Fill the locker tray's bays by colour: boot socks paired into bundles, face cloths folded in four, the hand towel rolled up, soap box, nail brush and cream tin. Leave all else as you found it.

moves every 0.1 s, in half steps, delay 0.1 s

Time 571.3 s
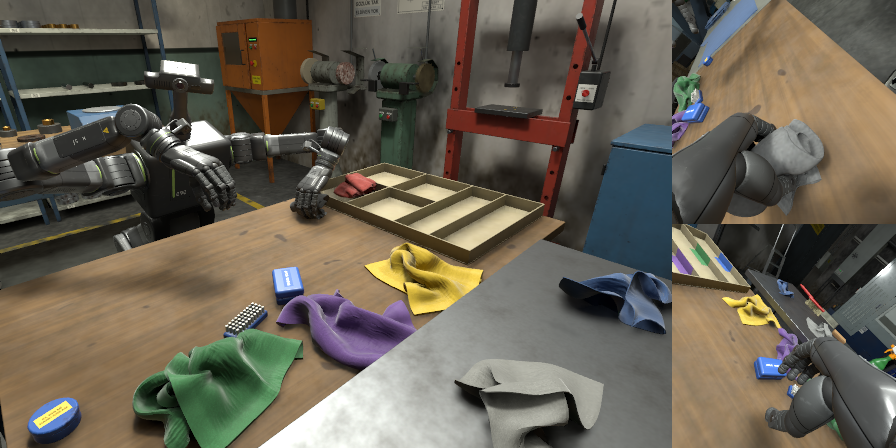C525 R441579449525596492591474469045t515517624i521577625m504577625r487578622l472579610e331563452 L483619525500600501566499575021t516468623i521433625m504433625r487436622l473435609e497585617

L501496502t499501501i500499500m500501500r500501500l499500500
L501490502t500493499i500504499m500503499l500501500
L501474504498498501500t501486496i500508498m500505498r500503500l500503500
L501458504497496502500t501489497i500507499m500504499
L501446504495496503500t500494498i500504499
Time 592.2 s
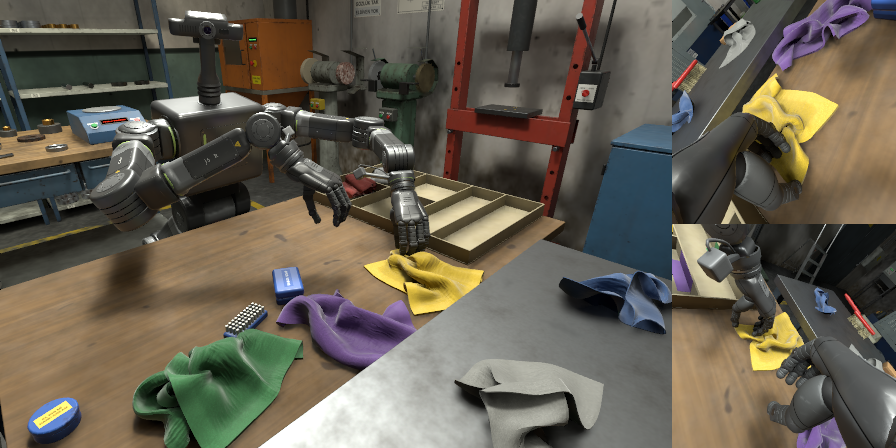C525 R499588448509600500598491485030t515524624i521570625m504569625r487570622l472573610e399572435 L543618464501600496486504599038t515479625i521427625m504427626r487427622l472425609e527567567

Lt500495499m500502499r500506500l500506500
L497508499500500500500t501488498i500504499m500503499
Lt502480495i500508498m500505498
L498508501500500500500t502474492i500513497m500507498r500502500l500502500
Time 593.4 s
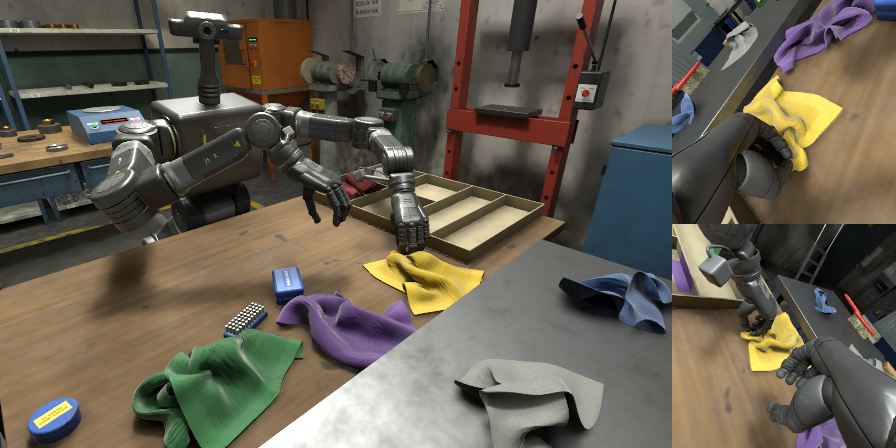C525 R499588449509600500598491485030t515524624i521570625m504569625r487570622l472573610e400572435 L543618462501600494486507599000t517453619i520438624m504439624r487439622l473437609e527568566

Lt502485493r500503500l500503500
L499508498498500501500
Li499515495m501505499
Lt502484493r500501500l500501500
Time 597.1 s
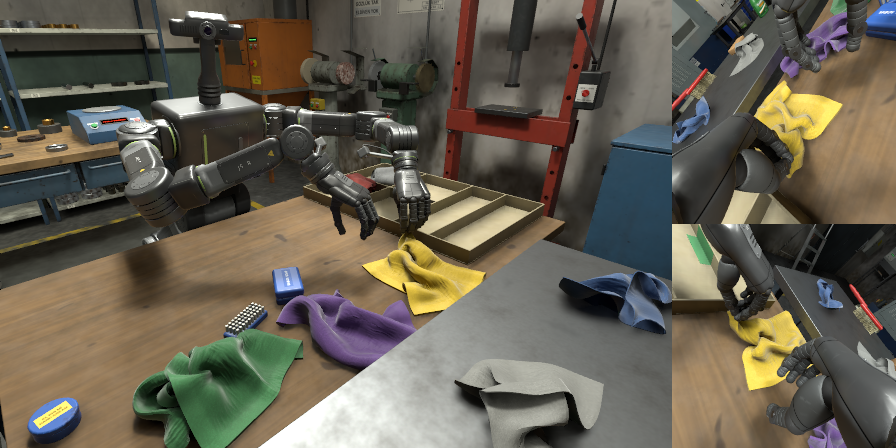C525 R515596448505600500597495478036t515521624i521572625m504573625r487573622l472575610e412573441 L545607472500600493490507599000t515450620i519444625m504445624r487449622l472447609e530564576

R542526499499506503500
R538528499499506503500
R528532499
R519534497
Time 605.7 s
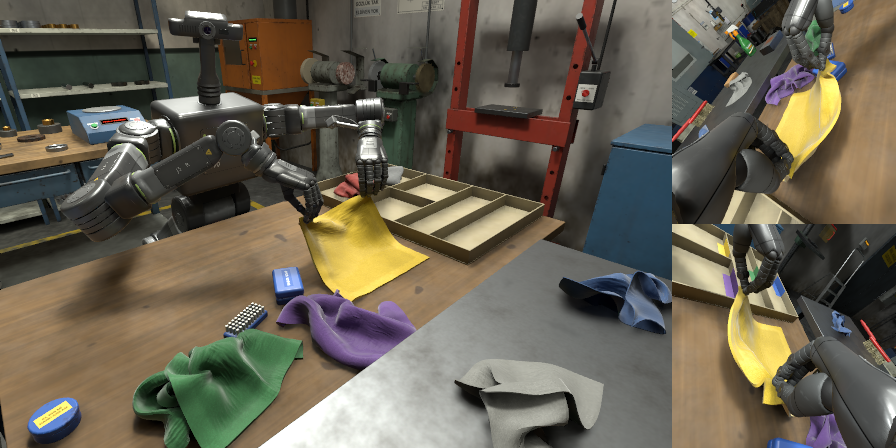C525 R486589455514599501599486508000t517551620i523556626m503557626r487550622l472553610e385576432 L522591491500599486504514599000t515449620i519444625m504446624r487449622l472447609e531558599

R472494511 L480492518500504500500
R489496505
L498498501
R500498500
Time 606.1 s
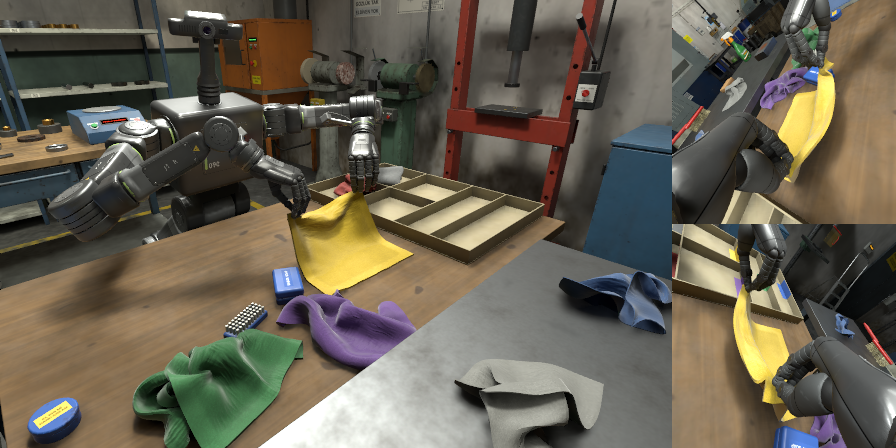C525 R479588458514599502598486511000t517551620i523556626m503557626r487550622l472553610e381576431 L517589496499599486508514599000t515449620i519444625m504446624r487449622l472447609e531558602

hold
hold
hold
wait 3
R494478506499498496500 L495478503496500501500
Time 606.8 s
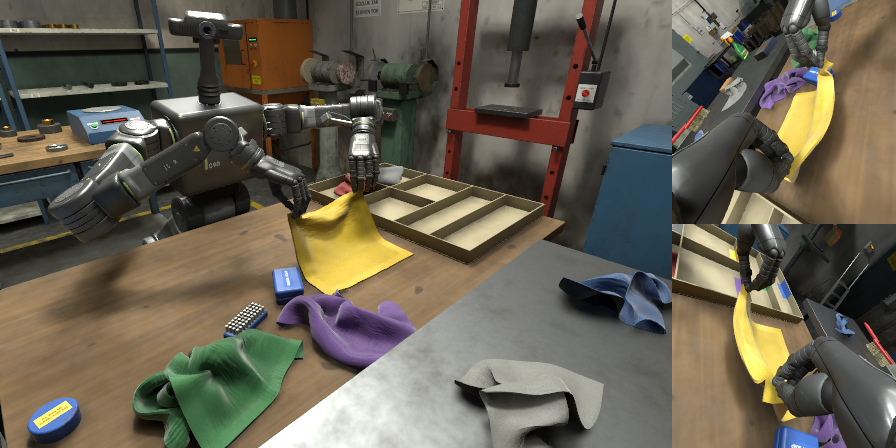C525 R479588458514599502598486511000t517551620i523556626m503557626r487550622l472553610e381576431 L517589496499599486508514599000t515449620i519444625m504446624r487449622l472447609e531558602

R491460508501498490500 L491460508491500501500
R488448508501500487500e485482495 L490448511488500500500
R487450509501500487500 L492450513488500500500
R488452508500500488500 L493450512489500502500
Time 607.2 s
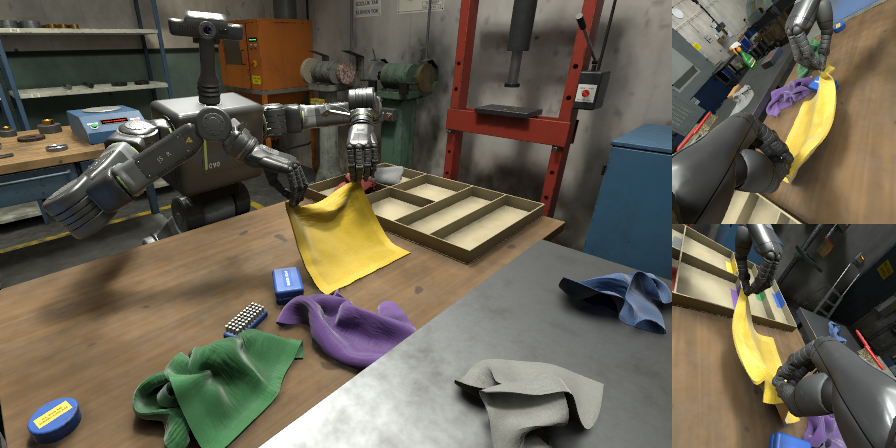C525 R478580459520598503597480511000t517551620i523556626m503557626r487550622l472553610e379574431 L516582497499598479508521598000t515449620i519443625m504446624r487449622l472447609e531557605

R488452508501500490500 L493452512489500502500
R488450508502500489500 L492452510488500500500
R487450509501500487500 L489452512488500500500e495488515
R484452508501500487500 L485454514489500502500e495486518
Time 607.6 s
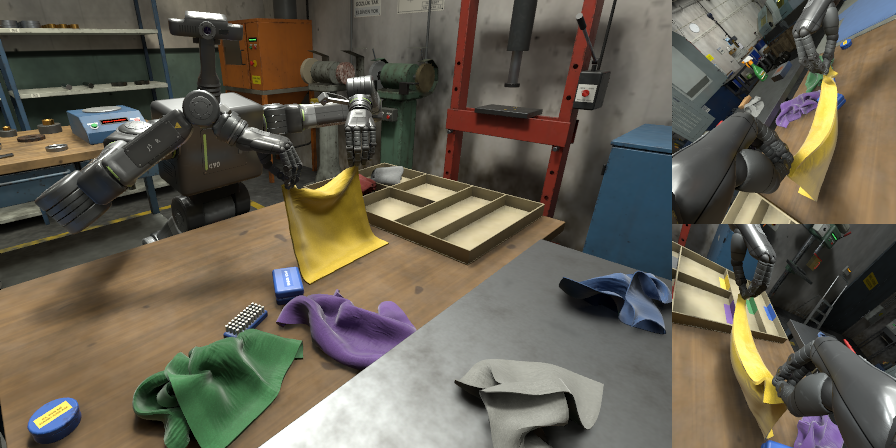C525 R476572460527596503596473511000t517551620i523556626m503557626r487550622l472553610e377571430 L514573498498596473508528596000t515449620i519443625m504446624r487449622l472447609e530556608

R477456513501500490500 L483458518489500502500
R470464517501500490500 L475466521491500501500
R464470521501500490500 L469472522493500500500
R459476525502500492500 L461476525493500500500
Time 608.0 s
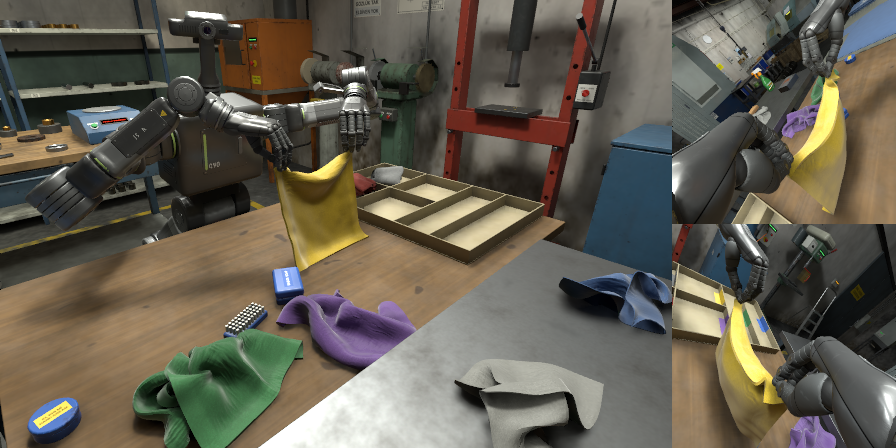C525 R472563463535594504593465511000t517551620i523556626m503557626r487550622l472553610e373569430 L511565501497594466507535594000t515449620i519443625m504445625r487449622l472447609e529554613

R458480527500500493500 L458480530491500501500
R456482528501500494500 L454482532491500501500
R454482528501498494500 L456482531493500500500
R454484528502498492500 L456482528493500500500
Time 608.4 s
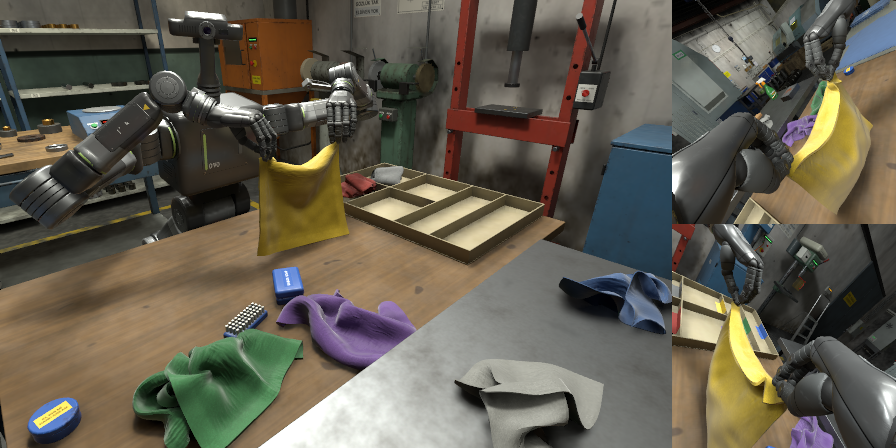C525 R463558469540591505591459511000t517551620i523556626m503557626r487550622l472553610e366568430 L501560508497591459507541591000t515449620i519443625m504445625r487449622l472447609e527553619

R456486528502500492500 L456482528494500502500
R456482528500500493500 L455482529494500502500
R460482526501500494500 L459482529494500502500
R475488516 L474490519496500501500
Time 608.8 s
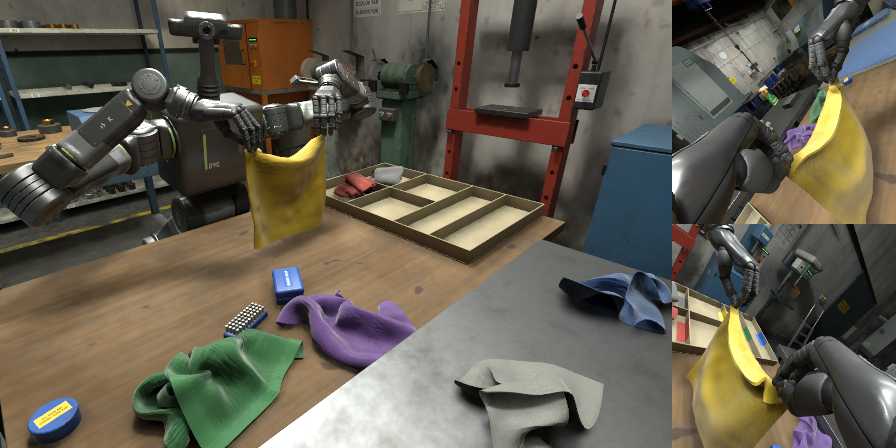C525 R454555474546589505588454511000t517551620i523556626m503557626r487550622l472553610e358567431 L492556513497589455507545589000t515449620i519443625m504445625r487449622l472447609e525553623

hold
R498498501500500500500 L498498501
hold
hold
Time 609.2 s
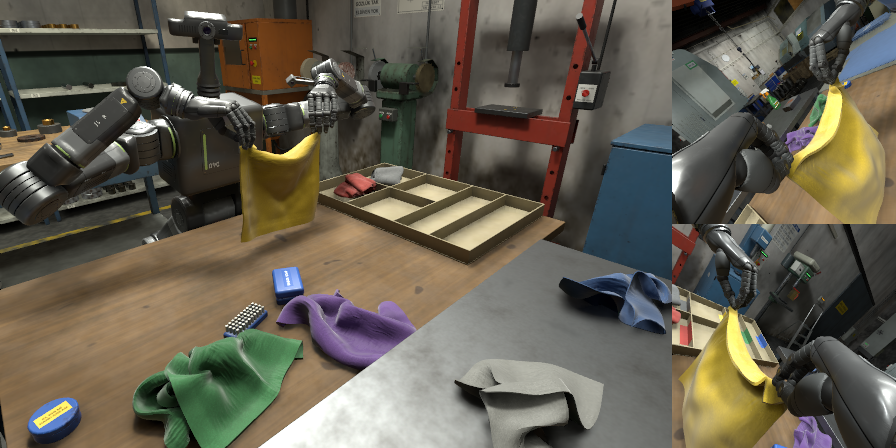C525 R452554476546588505588453510000t517551620i523556626m503557626r487550622l472553610e355567432 L490556515497589454506547588000t515449620i519443625m504445625r487449622l472447609e524553625

R498498501
hold
hold
hold
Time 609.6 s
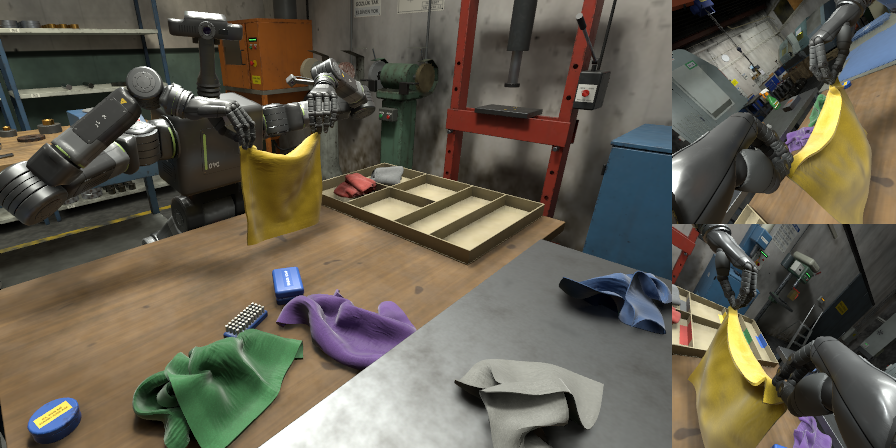C525 R452554476547588505588453510000t517551620i523556626m503557626r487550622l472553610e355567432 L490556515497589454506546588000t515449620i519443625m504445625r487449622l472447609e524553625

hold
hold
hold
hold
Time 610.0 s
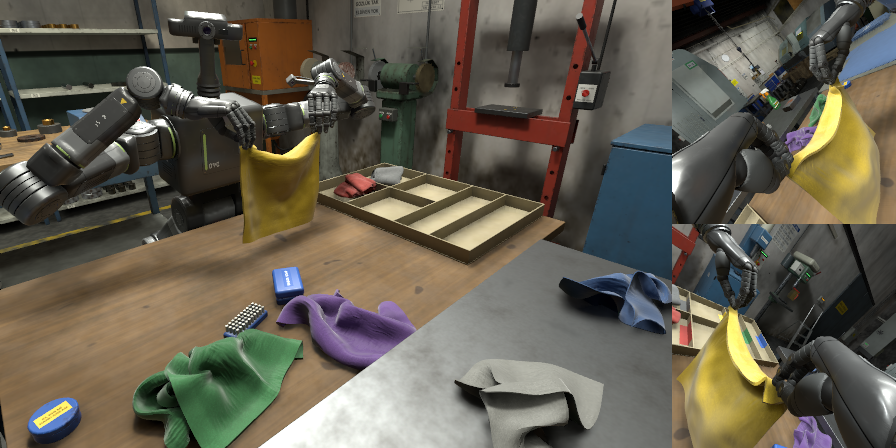C525 R452554475547588505588453510000t517551620i523556626m503557626r487550622l472553610e355567432 L490556515497589454506546588000t515449620i519443625m504445625r487449622l472447609e524553625

hold
hold
hold
hold
